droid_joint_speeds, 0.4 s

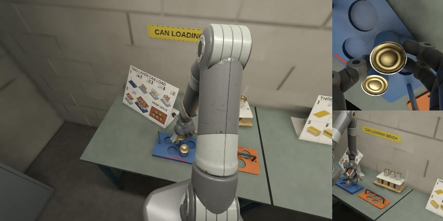R joints 20 36 6 129 -14 16 63, 454 -92 92, 3 2 -100, 30 -96 -1, 43, tips 0 -33 175, 30 31 177, 0 33 178, -30 108 170. Torso joints 912. Base. Camera 15 135 927, 62 -18 -76, -28 -96 0

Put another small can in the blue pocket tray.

[-0.04, 0.13, -0.04, -0.03, 0.02, -0.12, 0.04, 0.81, 0.000, -0.054, 0.018, 0.000, 0.041, 0.012, 0.000, 0.047, 0.014, 0.000, 0.000, 0.000, 0.000, 0.000, 0.000, 0.000]
